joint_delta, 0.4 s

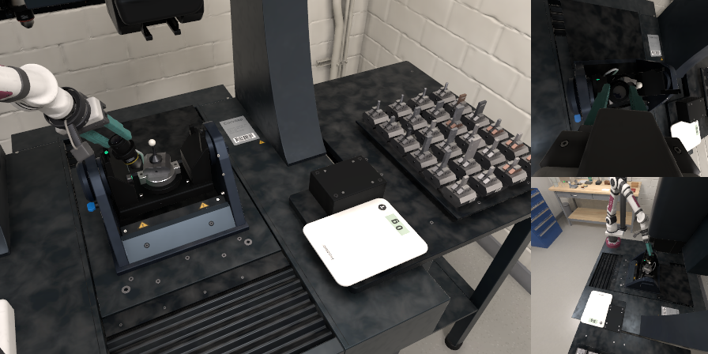R joints -55 12 115 -21 21 -16, 287 376 202, 40 42 -82, 92 -25 32, 35. Camera 267 -377 749, 31 66 -69, 91 -42 0

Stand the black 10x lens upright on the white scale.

R594455499696577350490
